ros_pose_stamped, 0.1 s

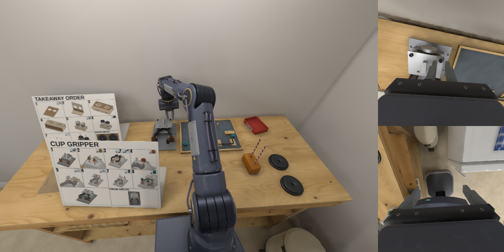R 373 -49 254, 0 0 -100, 0 -100 0, 110. L -64 759 99, 0 -1 -100, 100 6 0, 20. Base. Head 84 45. Camera -21 84 685, 7 70 -71, 99 -11 0
right_pose: {position: {x: 0.3732, y: -0.0493, z: 0.2539}, orientation: {x: 1.000, y: 0.000, z: -0.001, w: 0.001}}
right_gripper: {position: 0.1100}
left_pose: {position: {x: -0.0645, y: 0.7592, z: 0.0986}, orientation: {x: 0.685, y: 0.729, z: -0.003, w: 0.001}}
left_gripper: {position: 0.0202}
base: {forward: 0.0000, left: 0.0000, turn_left: 0.000}
head: {pan: 1.464, tilt: 0.784}

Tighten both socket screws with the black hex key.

right_pose: {position: {x: 0.3732, y: -0.0493, z: 0.2540}, orientation: {x: 1.000, y: 0.000, z: 0.000, w: 0.000}}
left_pose: {position: {x: -0.0508, y: 0.7521, z: 0.1197}, orientation: {x: 0.710, y: 0.704, z: -0.016, w: 0.005}}
